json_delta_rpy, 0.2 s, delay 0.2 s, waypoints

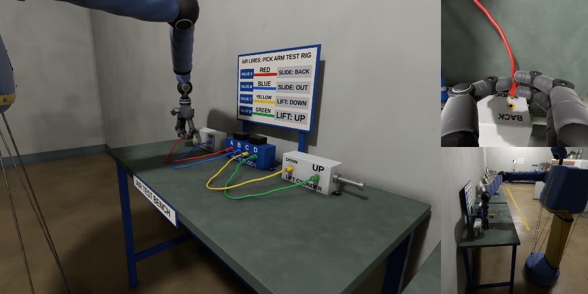R 841 87 52, 0 0 -100, -4 100 0, 4, tips 0 -16 159, 15 8 161, -15 12 161. Base. Camera 201 -1026 336, 60 76 -25, 79 -62 0

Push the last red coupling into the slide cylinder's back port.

{"arm": {"position": {"x": 4.5, "y": -0.5, "z": 0.4}, "rotation": {"roll": 0.0, "pitch": -0.2, "yaw": 0.4}, "grip": 0.00, "thumb": {"thumb_x": 0.0, "thumb_y": 19.8, "thumb_z": -13.2}, "index": {"index_x": 0.0, "index_y": -17.0, "index_z": -11.3}, "middle": {"middle_x": 0.0, "middle_y": -17.4, "middle_z": -10.3}}, "base": {"forward": 0.0, "left": 0.6, "turn_left": 0.0}}
